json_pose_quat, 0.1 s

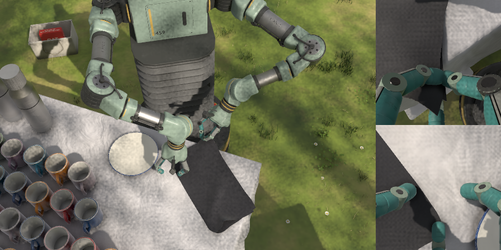R 526 -77 19, 6 -19 -98, -68 -73 10, 58, tips 0 -38 147, 33 19 147, -31 18 147. L 422 65 26, 27 -59 -76, -63 -71 32, 1, tips 0 9 143, 8 4 141, -5 -6 144. Camera 1193 -53 1278, -56 4 -83, 15 99 -5
{"right": {"position": [0.526, -0.077, 0.019], "rotation": [0.078, 0.928, -0.358, 0.063], "gripper": 0.058, "thumb": [0.000, -0.038, 0.147], "index": [0.033, 0.019, 0.147], "middle": [-0.031, 0.018, 0.147]}, "left": {"position": [0.422, 0.065, 0.026], "rotation": [0.253, 0.894, -0.287, 0.233], "gripper": 0.001, "thumb": [0.000, 0.009, 0.143], "index": [0.008, 0.004, 0.141], "middle": [-0.005, -0.006, 0.144]}}

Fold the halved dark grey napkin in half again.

{"right": {"position": [0.508, -0.069, 0.016], "rotation": [0.084, 0.907, -0.408, 0.059], "gripper": 0.060, "thumb": [0.000, -0.037, 0.147], "middle": [-0.032, 0.020, 0.147]}, "left": {"position": [0.421, 0.086, 0.025], "rotation": [0.266, 0.878, -0.333, 0.217], "gripper": 0.021, "thumb": [0.000, -0.011, 0.130], "index": [-0.018, 0.011, 0.121], "middle": [0.020, 0.012, 0.120]}}
